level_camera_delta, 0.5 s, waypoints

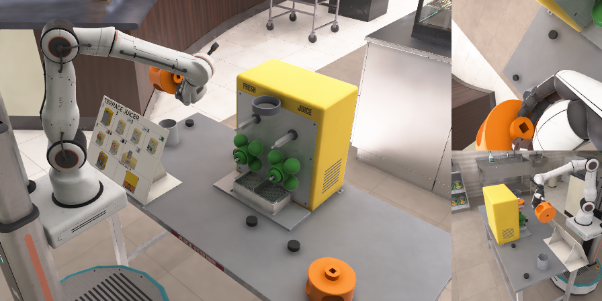R -183 721 1562, -63 10 77, 40 89 21, 34, tips 22 37 176, 34 92 178, 8 92 177, -14 60 79, -31 59 72. Base. Camera 1135, -1 56 83, 100 1 0

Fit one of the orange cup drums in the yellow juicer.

R509500397490549558485t504539487i497480494m500482493r500500500l501500500 B500500500
